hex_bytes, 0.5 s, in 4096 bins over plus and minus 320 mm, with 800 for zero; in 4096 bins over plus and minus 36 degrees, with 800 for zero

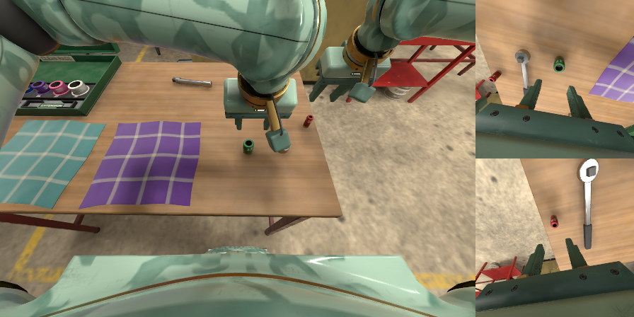R 218 270 337, 0 95 31, -100 0 0, 43. L 34 271 244, 0 95 31, -100 0 0, 50. Base. Head 0 60. Camera 382, 0 87 50, 100 0 0

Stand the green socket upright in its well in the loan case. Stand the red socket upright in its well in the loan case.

87C82293780B80081B9CE88082593780A8008188B5800800800800800
